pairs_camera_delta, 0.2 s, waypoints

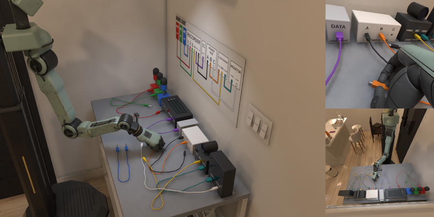R -38 222 1747, 17 64 75, 93 15 -34, 0, tips 22 41 128, 25 67 130, 8 52 89, -14 48 79. Base. Camera 1894, -1 -85 -52

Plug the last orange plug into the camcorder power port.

position x=+0 y=+0 z=+0 grip=+1 thumb thumb_x=+2 thumb_y=+15 thumb_z=-7 index index_x=+3 index_y=-14 index_z=-8 middle middle_x=+0 middle_y=+0 middle_z=-3 ring ring_x=+0 ring_y=+0 ring_z=-4 | base forward=+0 left=+0 turn_left=+0.0
